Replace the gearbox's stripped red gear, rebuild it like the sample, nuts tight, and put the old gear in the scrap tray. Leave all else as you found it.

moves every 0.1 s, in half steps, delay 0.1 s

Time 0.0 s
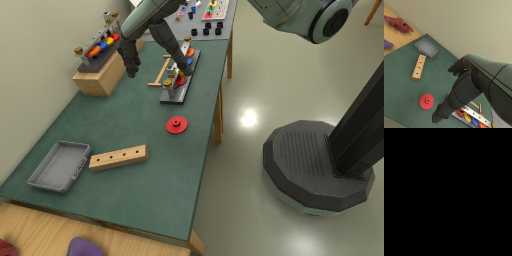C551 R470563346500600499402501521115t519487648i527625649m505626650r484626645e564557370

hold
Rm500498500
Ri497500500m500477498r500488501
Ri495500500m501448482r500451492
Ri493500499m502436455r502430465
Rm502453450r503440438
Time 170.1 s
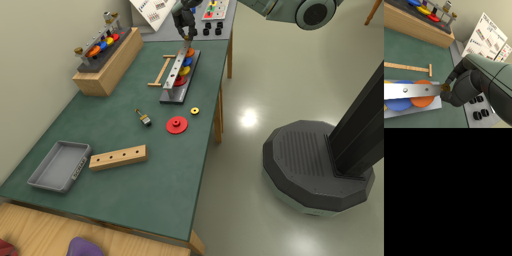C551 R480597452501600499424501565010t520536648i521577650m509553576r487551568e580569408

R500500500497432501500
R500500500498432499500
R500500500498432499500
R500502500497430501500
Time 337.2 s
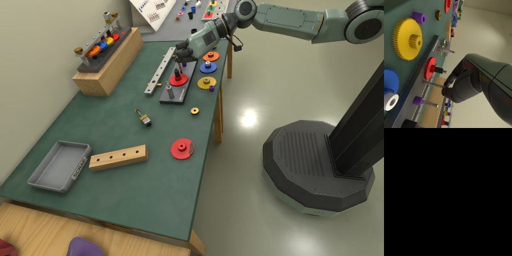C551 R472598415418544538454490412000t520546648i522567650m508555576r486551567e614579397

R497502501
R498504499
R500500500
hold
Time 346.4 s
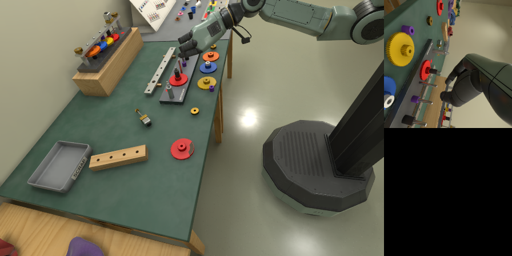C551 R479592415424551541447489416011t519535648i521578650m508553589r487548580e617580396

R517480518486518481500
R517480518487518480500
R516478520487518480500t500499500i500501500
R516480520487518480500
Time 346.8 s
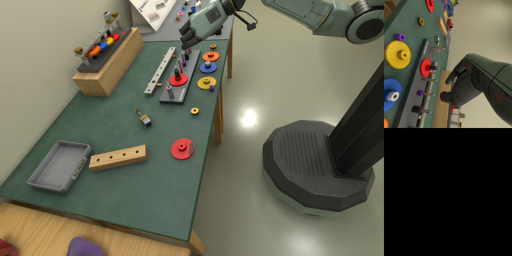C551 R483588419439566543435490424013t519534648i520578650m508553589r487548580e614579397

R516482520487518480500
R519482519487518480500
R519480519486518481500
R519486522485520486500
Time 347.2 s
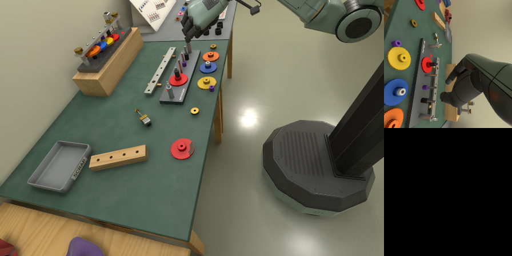C551 R488584424456579543424493435014t519533648i521579650m508553589r487548580e607578399

R521490526485522490500
R524494525483524494500
R524492525484524495500i500501500
R525492524484522495500
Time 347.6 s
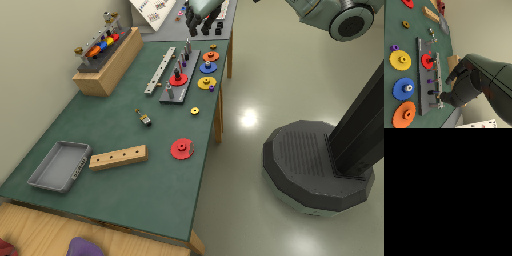C551 R494582429469587539414492450014t519533648i521579650m508553589r487548580e605578401

R524494525483522494500
R524496525483524494500
R521494526484524495500t500499500
R521492526485524493500
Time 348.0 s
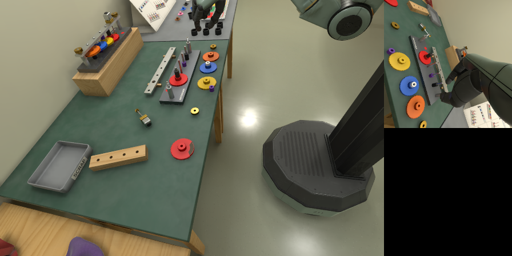C551 R500581434479593531406490467014t519533648i521580650m508553589r487548580e604578402

R523492527484524492500
R524496525483522494500
R525498524483522494500
R527494525484524495500
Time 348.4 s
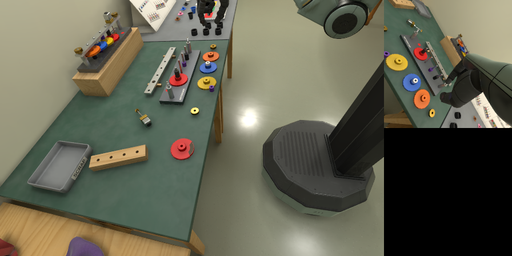C551 R506580440488597522401491486015t519532648i521580650m508553589r487548580e603577405

R526492526484524495500
R528494527484524492500
R528494527484522492500t500499500i499501500
R524494525484520495500
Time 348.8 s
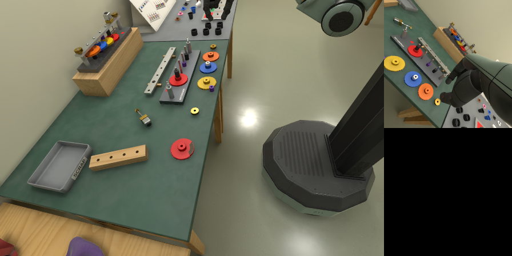C551 R512579445496599510400495505015t519532648i521580650m508553589r487548580e602577407

R519496522489518495500
R514498516491514496500
R510498511495508497500
R504498505498504499500
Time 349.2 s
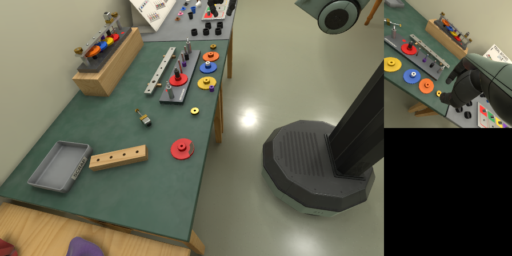C551 R517578449500600500402500519016t519531648i520580650m508553589r487548580e601576410

R502500501
hold
hold
hold
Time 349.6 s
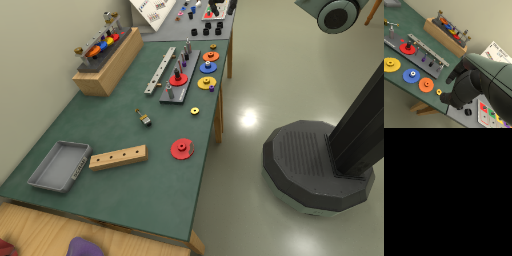C551 R518578450500600499402500521016t519531648i520580650m508553589r487548580e601576410

B495500500
B485500500
B475500500
R507494497500500500500 B466500500
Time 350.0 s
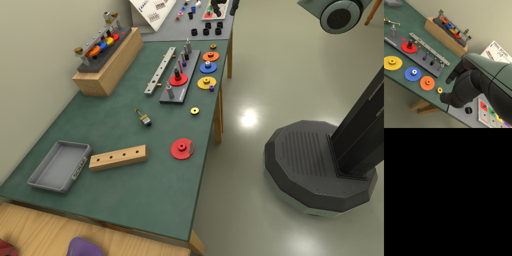C551 R521579449501600499402501521016t519531648i520580650m508553589r487548580e604576409

R506496499 B458500500
B451500501
B446500501
B444500501
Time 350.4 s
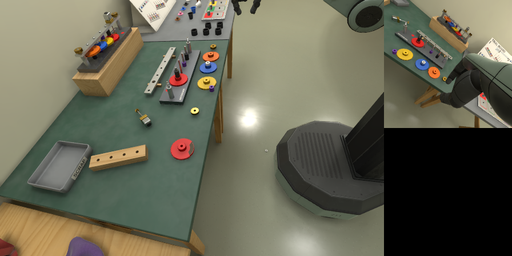C551 R541579445501600499402501520016t519531648i520580650m508553589r487548580e622576406

B443500501
B443500501
B445500500
B451500500
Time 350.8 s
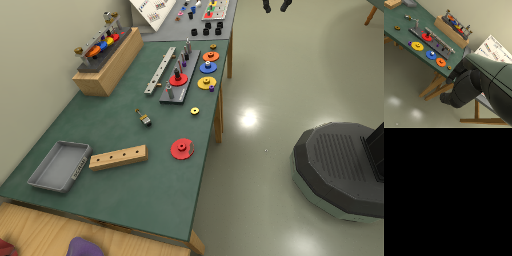C551 R566578439501600499402501520016t519531648i520580650m508553589r487548580e647576401

B457500500
B464500501
B473500501
B484500500
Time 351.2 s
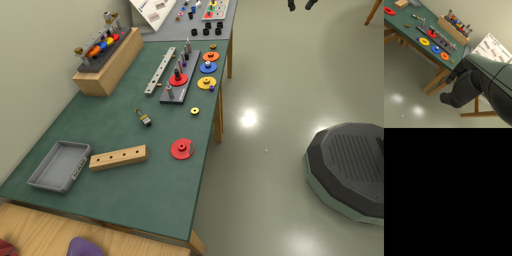C551 R584578435500600499402500520016t519531648i520580650m508553589r487548580e666576397

B494500500
hold
hold
hold
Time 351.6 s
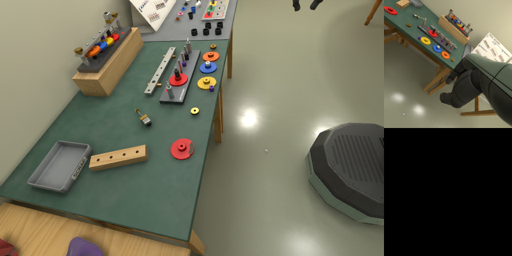C551 R586578435501600499402501520016t519531648i520580650m508553589r487548580e670576396

hold
hold
R500504500
R497510501e500510500
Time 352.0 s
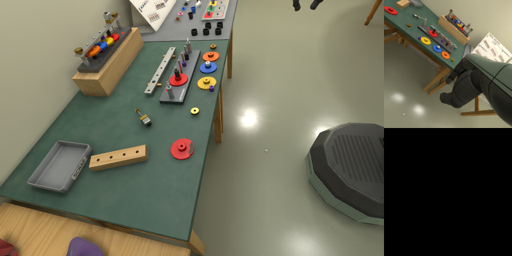C551 R586578435501600499402501520016t519531648i520580650m508553589r487548580e670576396

R500516500e499518502
R501522498e499524502
R500526500e500528500
R500534500e500534500
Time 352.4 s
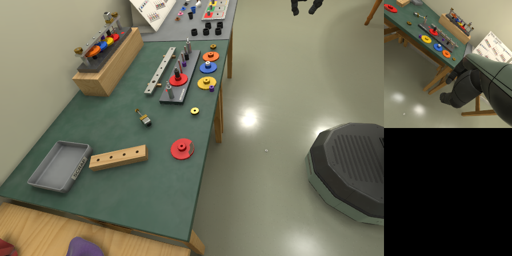C551 R586583435501600499402501520016t519531648i520580650m508553589r487548580e670580396

R500540500e500540500
R500544500e501542498
R500548500e505542496
R500546500e504540498
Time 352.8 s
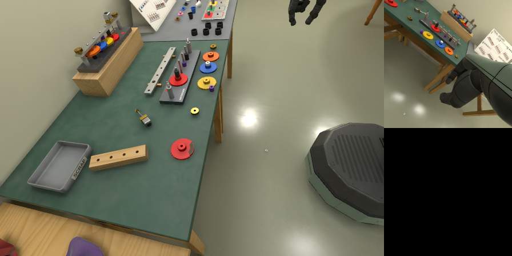C551 R586592435501600499402501520016t519531648i520580650m508553589r487548580e670588396

R500542500e503540499
R500540500e500540500
R500540500e500540500
R500538500e500540500
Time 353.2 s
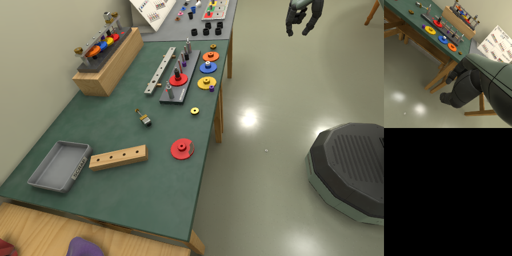C551 R586602435501600499402501520016t519531648i520580650m508553589r487548580e671597395

R500538500e500540500
R500542500e500540500
R500540500e500540500
R500540500e500540500
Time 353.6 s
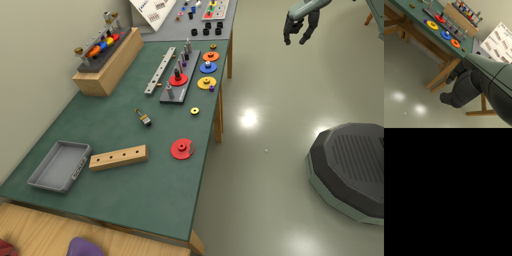C551 R586611435501600499402501520016t519531648i520580650m508553589r487548580e671606395

R500538500e500540500
R500538500e500540500
R500536500e499540502
R500540500e500540500
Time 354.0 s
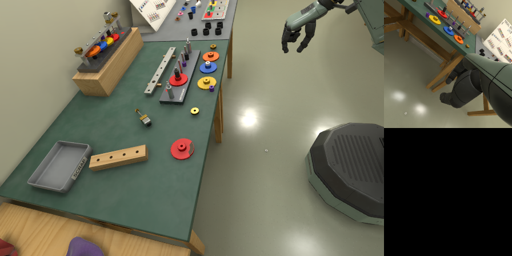C551 R586620435501600499402501520016t519531648i520580650m508553589r487548580e671615395

R500542500e501540498
R500540500e500540500
R500538500e499540502
R500540500e500540500
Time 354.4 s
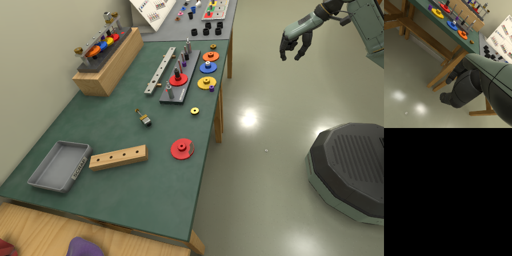C551 R586629435501600499402501520016t519531648i520580650m508553589r487548580e671624395

R500540500e501540498
R500540500e500540500
R500538500e500540500
R500536500e500538500
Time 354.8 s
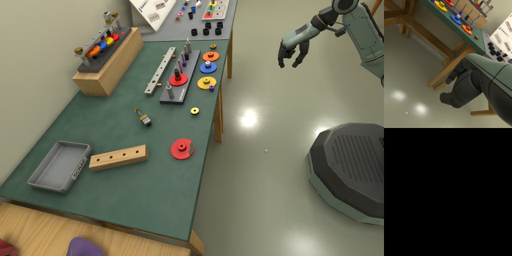C551 R586638435501600499402501520016t519531648i520580650m508553589r487548580e671633395

R500536500e500538500
R500540500e501540498
R500540500e500540500
R500540500e500540500
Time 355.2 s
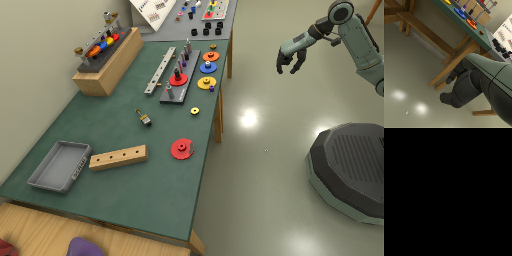C551 R586646435501600499402501520016t519531648i520580650m508553589r487548580e671642395

R500540500e500540500
R500540500e500540500
R500538500e500540500
R500538500e500540500
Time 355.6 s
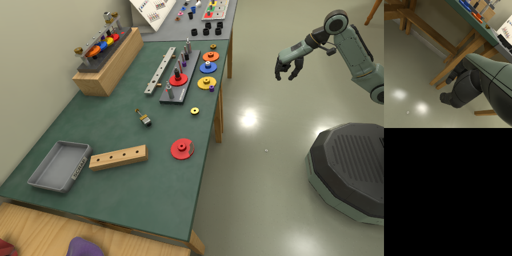C551 R586655435501600499402501520016t519531648i520580650m508553589r487548580e671651395

R500538500e500540500
R500540500e500540500
R500538500e500540500
R501538498e500540500
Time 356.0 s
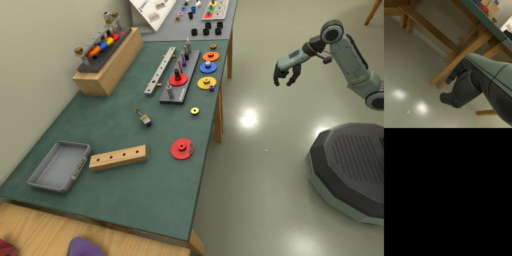C551 R586664435501600499402501520016t519531648i520580650m508553589r487548580e671659395

R500538500e500540500
R500540500e500540500
R500538500e499540502
R500532500e495538504
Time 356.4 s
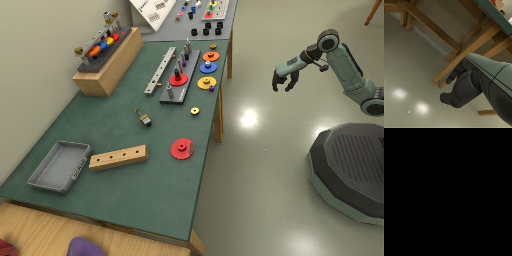C551 R586673435501600499402501520016t519531648i520580650m508553589r487548580e671668395

R500524500e492532505
R500518500e496522502
R500512500
hold
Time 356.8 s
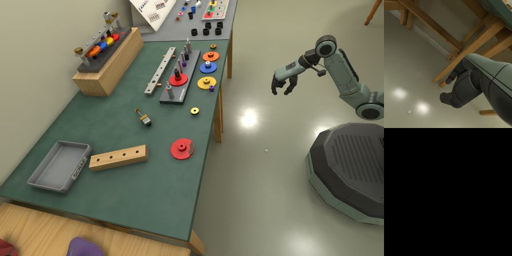C551 R586678435501600499402501520016t519531648i520580650m508553589r487548580e670675396

hold
hold
hold
R500506500e497508501
R500514500e497516501
